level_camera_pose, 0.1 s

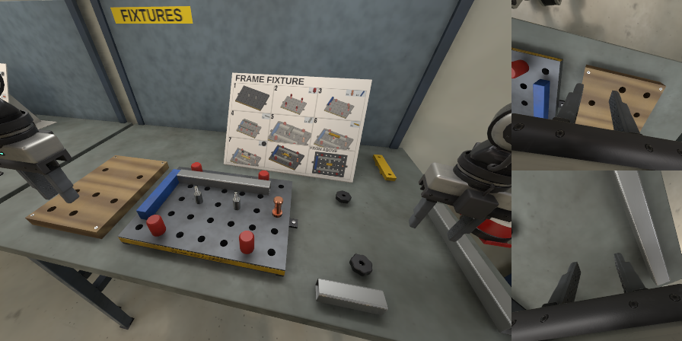R 343 311 230, -1 100 0, 88 1 -47, 52. L -378 260 269, 0 100 0, -98 0 19, 40. Base. Head -6 37. Camera 393, 0 61 80, 100 0 0
R586578308499600500588501453052 L405565317500600500402500519040 B500500500 E500500

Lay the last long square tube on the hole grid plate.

R598579305500600500594500466052
